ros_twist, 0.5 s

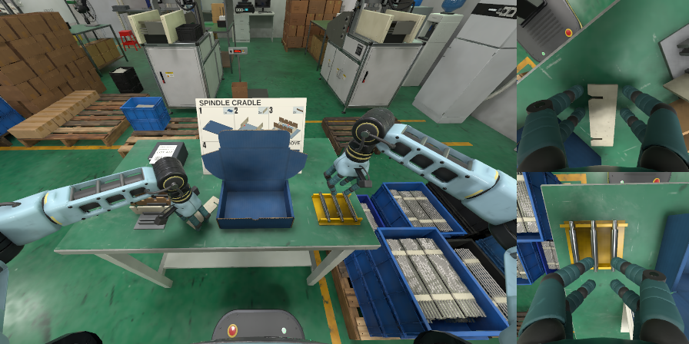R 471 -257 118, 0 0 -100, -1 100 0, 22, tips 19 -19 131, 19 19 131, -19 19 131, -19 -19 131. L 414 214 19, 0 0 -100, 55 84 0, 52, tips 19 34 131, 19 -34 131, -19 -34 131, -19 34 131. Base. Head 0 47. Camera 133 0 551, 68 0 -73, 0 -100 0

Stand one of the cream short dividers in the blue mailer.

right_twist: {linear: {x: 0.000, y: -0.001, z: 0.000}, angular: {x: 0.00, y: 0.00, z: 0.00}}
right_gripper: {position: 0.022}
right_thumb: {thumb_x: 0.000, thumb_y: 0.000, thumb_z: 0.000}
right_index: {index_x: 0.000, index_y: 0.000, index_z: 0.000}
right_middle: {middle_x: 0.000, middle_y: 0.000, middle_z: 0.000}
right_ring: {ring_x: 0.000, ring_y: 0.000, ring_z: 0.000}
left_twist: {linear: {x: 0.000, y: 0.000, z: -0.006}, angular: {x: 0.00, y: 0.00, z: 0.00}}
left_gripper: {position: 0.042}
left_thumb: {thumb_x: 0.000, thumb_y: -0.009, thumb_z: 0.000}
left_index: {index_x: 0.000, index_y: 0.010, index_z: -0.001}
left_middle: {middle_x: 0.000, middle_y: 0.010, middle_z: -0.001}
left_ring: {ring_x: 0.000, ring_y: -0.010, ring_z: -0.001}
cmd_vel: {linear: {x: 0.000, y: 0.000}, angular: {z: 0.000}}
head: {pan: 0.00, tilt: 0.00}
